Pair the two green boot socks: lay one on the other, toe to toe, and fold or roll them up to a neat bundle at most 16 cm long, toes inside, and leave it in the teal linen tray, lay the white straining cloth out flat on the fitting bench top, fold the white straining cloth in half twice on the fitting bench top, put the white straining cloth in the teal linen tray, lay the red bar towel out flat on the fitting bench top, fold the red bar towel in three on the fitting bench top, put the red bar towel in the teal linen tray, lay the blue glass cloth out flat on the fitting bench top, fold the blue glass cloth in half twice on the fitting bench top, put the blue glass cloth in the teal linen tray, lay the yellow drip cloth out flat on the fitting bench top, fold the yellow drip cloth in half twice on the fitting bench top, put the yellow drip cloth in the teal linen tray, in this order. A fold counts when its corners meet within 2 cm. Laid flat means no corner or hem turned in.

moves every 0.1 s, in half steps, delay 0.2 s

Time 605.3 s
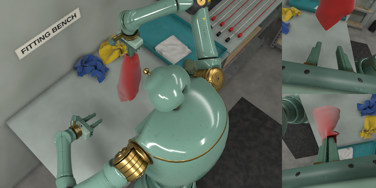C561 R494771449500600501427499568003e571717467 L452843406563536569573502432036e443808294

hold
hold
hold
hold
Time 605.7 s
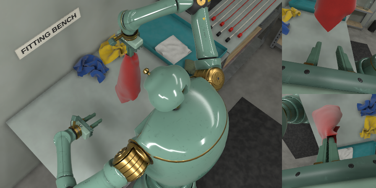C561 R494771449500600501427499568003e571717467 L452844406563536569573502431036e443808295

hold
hold
hold
hold
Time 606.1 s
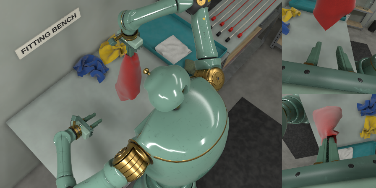C561 R494771449500600501427499568003e571717467 L452844406563536569573502431036e443808295

hold
hold
hold
hold
